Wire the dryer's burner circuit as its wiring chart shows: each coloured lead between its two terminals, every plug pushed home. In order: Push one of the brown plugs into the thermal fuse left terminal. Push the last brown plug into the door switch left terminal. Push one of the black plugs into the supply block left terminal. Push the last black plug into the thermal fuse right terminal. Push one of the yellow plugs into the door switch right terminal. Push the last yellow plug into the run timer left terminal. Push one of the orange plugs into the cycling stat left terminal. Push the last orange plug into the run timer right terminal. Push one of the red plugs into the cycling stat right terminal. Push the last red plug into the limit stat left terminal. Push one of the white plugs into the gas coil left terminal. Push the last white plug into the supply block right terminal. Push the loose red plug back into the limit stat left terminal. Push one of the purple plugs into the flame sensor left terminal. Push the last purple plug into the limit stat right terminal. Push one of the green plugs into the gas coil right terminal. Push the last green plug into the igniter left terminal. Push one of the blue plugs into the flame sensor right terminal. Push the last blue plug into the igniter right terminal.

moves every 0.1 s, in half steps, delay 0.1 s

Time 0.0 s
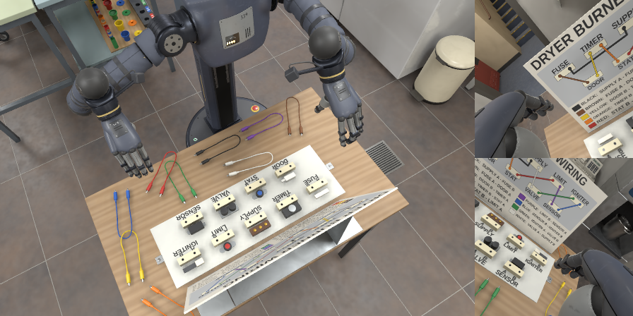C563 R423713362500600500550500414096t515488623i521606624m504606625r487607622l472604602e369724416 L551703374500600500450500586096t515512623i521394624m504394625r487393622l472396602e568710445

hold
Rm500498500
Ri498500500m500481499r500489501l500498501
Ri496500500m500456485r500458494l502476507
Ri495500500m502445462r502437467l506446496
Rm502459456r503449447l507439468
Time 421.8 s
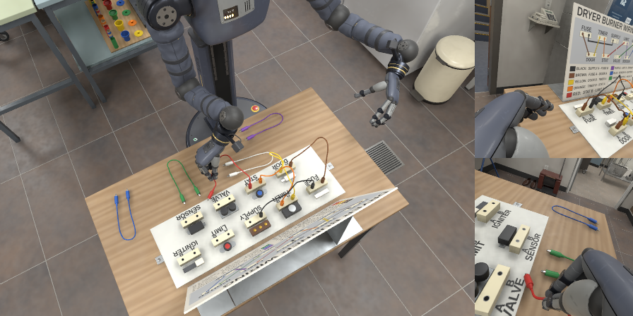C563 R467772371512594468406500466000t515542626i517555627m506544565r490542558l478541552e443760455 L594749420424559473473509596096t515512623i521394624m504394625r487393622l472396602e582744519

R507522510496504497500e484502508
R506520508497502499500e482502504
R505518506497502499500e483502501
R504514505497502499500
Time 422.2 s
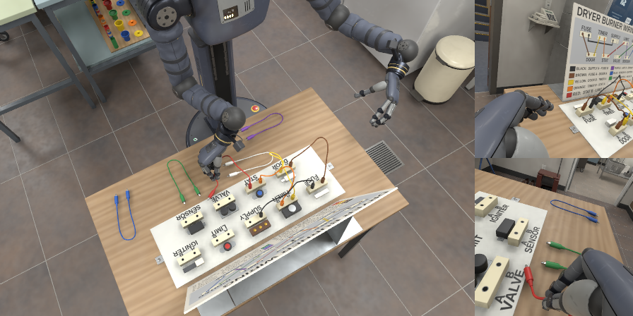C563 R469776373512593465405500468000t515542626i517555627m506544565r490542558l478541552e439761456 L593749420424559473473509596096t515512623i521394624m504394625r487393622l472396602e582744519

R502510504
hold
R500502500
hold
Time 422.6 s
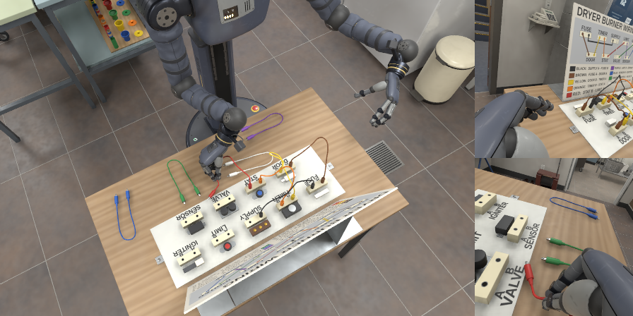C563 R469778373512593465405500468000t515542626i517555627m506544565r490542558l478541552e439761456 L593749420424559473473509596096t515512623i521394624m504394625r487393622l472396602e582744519

hold
hold
hold
hold
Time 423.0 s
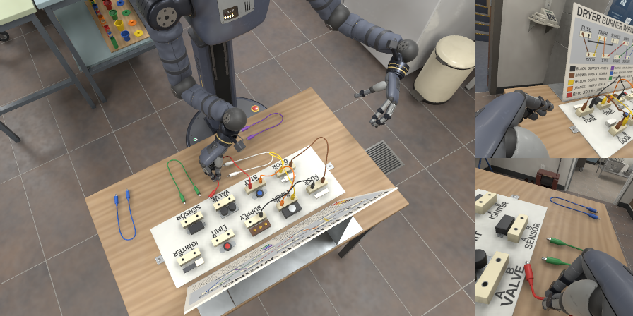C563 R469778373512593465405500468000t515542626i517555627m506544565r490542558l478541552e439761456 L593749420424559473473509596096t515512623i521394624m504394625r487393622l472396602e582744519

hold
hold
hold
hold
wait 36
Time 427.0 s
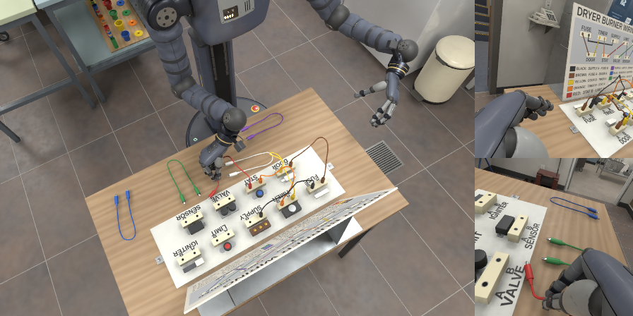C563 R469778373512593465405500468000t515542626i517555627m506544565r490542558l478541552e439761456 L593749420424559473473509596096t515512623i521394624m504394625r487393622l472396602e582744519

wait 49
R497500495
R497498490
R497498488
R497498488
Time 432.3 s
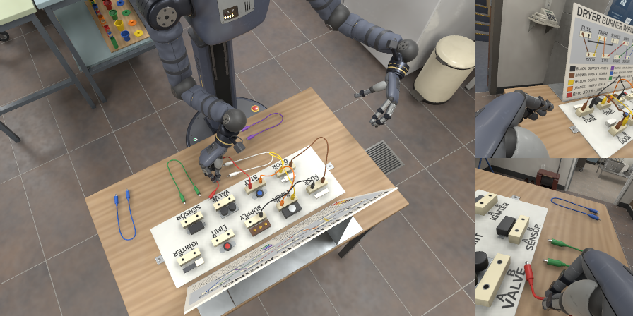C563 R469777371512593465405500468000t515542626i517555627m506544565r490542558l478541552e439761455 L593749420424559473473509596096t515512623i521394624m504394625r487393622l472396602e582744519

R496496487
R497496488
hold
R499500498
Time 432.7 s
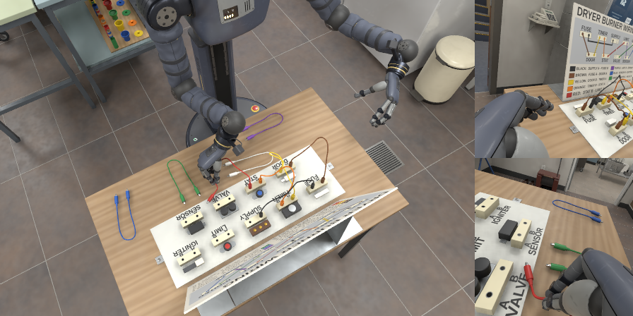C563 R468777369512593465405500468000t515542626i517555627m506544565r490542558l478541552e439760454 L593749420424559473473509596096t515512623i521394624m504394625r487393622l472396602e582744519

hold
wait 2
R498504501
R496506502
R496506502
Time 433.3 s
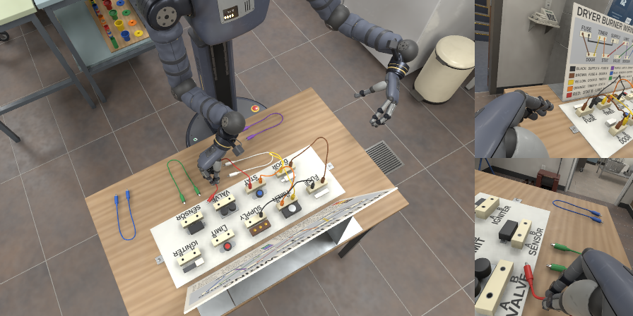C563 R468777369512593465405500468000t515542626i517555627m506544565r490542558l478541552e439760454 L593749420424559473473509596096t515512623i521394624m504394625r487393622l472396602e582744519

R496504502
R496504502
hold
hold
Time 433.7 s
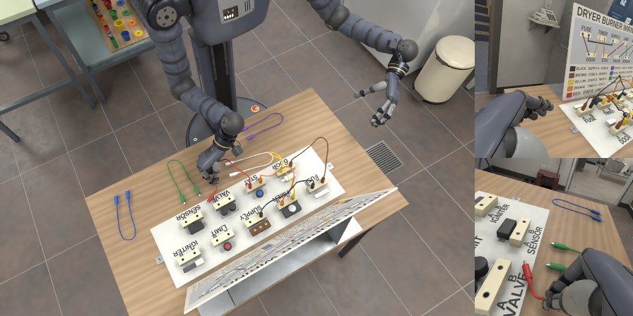C563 R467778369512593465405500468000t515542626i517555627m506544565r490542558l478541552e438761455 L593749420424559473473509596096t515512623i521394624m504394625r487393622l472396602e582744519

hold
Rt500511497i501490497
Rt500502499i500498499m500499503r500500502l501499502
Rt500491499i499506499m500499507r501499506l501498506
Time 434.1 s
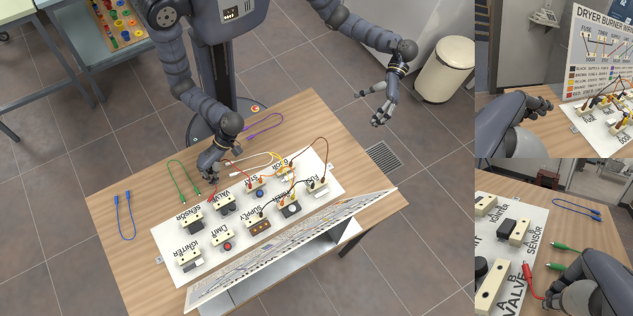C563 R467778369512593465405500468000t515541626i516555626m506544565r490542558l479541553e438761455 L593749420424559473473509596096t515512623i521394624m504394625r487393622l472396602e582744519

Rt501492498i499512500m500500505r501498505l500499504
Rt500488497i498514499m500500506r500500502
Rt500492499i499507499m500500502r500500502l500500502
Ri500500499m500500502
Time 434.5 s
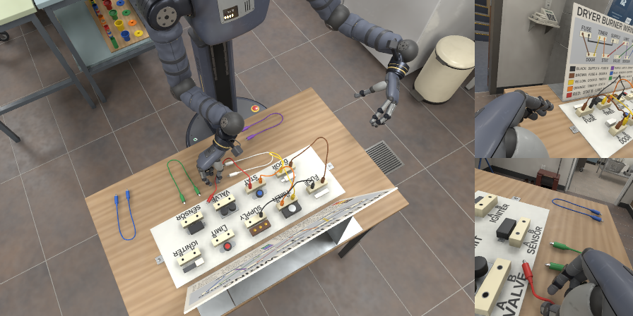C563 R467778369512593465405500468008t515532624i515566626m506543572r490541563l478540557e438761455 L593749420424559473473509596096t515512623i521394624m504394625r487393622l472396602e582744519

Rt500499501m500500501r500500502
Rr500500502l500500501
Rm500500501l500500501
R500496500
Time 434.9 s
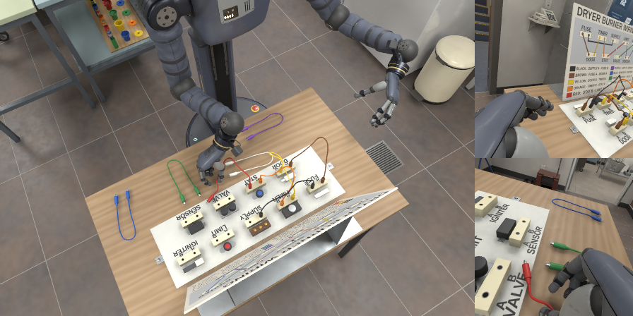C563 R467778369512593465405500468010t515529625i515565625m506543574r490541565l479539559e438761455 L593749420424559473473509596096t515512623i521394624m504394625r487393622l472396602e582744519

R502488499
R502480499
R500474500
R498476501
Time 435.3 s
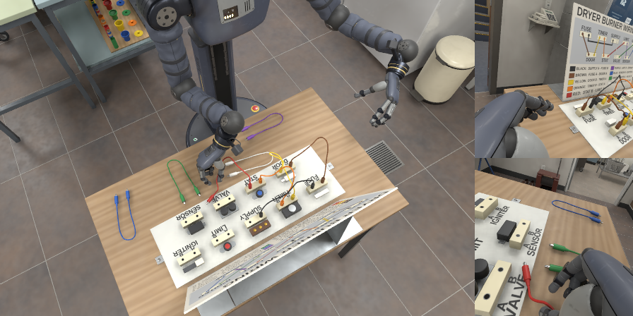C563 R467776369512593465405500468010t515529625i515565625m506543574r490541566l479539559e439760453 L593749420424559473473509596096t515512623i521394624m504394625r487393622l472396602e582744519

hold
hold
R500500500
hold
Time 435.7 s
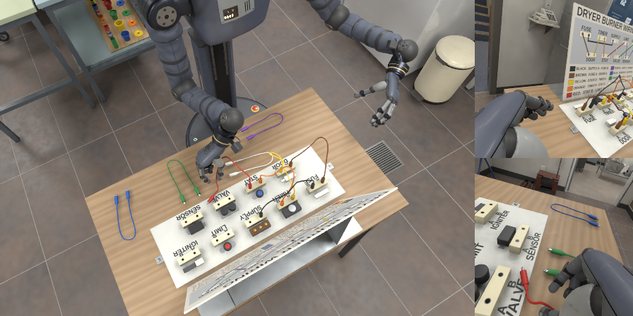C563 R467773369512593465405500468010t515529625i515565625m506543574r490541566l479539559e439760453 L593749420424559473473509596096t515512623i521394624m504394625r487393622l472396602e582744519

hold
hold
hold
hold
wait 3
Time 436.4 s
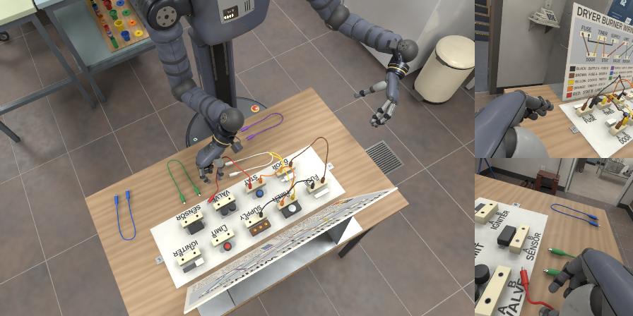C563 R467773369512593465405500468010t515529625i515565625m506543574r490541566l479539559e440760453 L593749420424559473473509596096t515512623i521394624m504394625r487393622l472396602e582744519

hold
hold
hold
hold
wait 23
